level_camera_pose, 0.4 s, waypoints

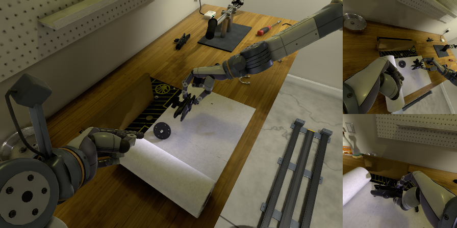R 38 443 446, -47 82 -32, -78 -21 60, 22, tips 16 27 124, 24 64 125, 7 65 125, -10 43 56, -22 42 51. L -83 307 206, 76 50 42, 64 -47 -61, 0, tips 21 -44 80, 17 -47 124, 6 -44 75, -10 -40 66, -22 -39 60. Camera 560, -5 76 65, 100 6 0
R510611362453582468422479560022t500500500i500500500m500500500r500500500l500500500 L479577301576550542564453439000t500500500i500500500m500500500r500500500l500500500

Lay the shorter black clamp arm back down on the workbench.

R506626368452584476435484574007t505533486i497482493m499488495l500500501 L479577302576550542564453439000m500500501l500501501
